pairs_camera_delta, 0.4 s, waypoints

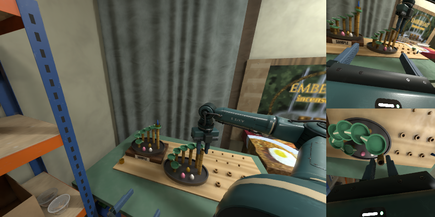R 190 207 530, 0 95 31, 100 -2 5, 28. L -70 321 368, 54 -33 78, 84 16 -51, 110. Base. Head -38 18. Camera 530, 0 -95 -31

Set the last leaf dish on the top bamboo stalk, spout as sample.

R: position x=+17 y=-35 z=-16 rotation rx=-0.4 ry=+1.4 rz=+0.5 grip=+4 | L: position x=+0 y=+0 z=+0
